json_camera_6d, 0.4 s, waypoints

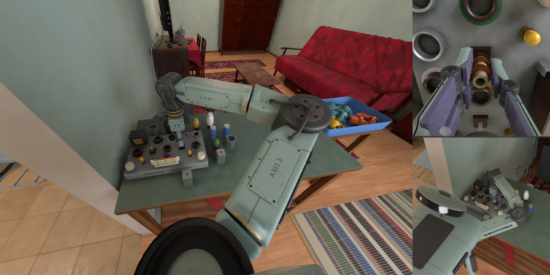R -112 14 602, 0 70 71, 18 70 -69, 19. Base. Camera 529, 0 -70 -71
{"arm": {"position": [-0.112, 0.014, 0.602], "rotation": [0.983, -0.131, 0.130, 0.184, 0.700, -0.690], "gripper": 0.019}, "base": [0.000, 0.000, 0.000]}

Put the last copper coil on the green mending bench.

{"arm": {"position": [-0.112, -0.007, 0.581], "rotation": [0.983, -0.131, 0.130, 0.184, 0.700, -0.690], "gripper": 0.015}, "base": [0.000, 0.000, 0.000]}
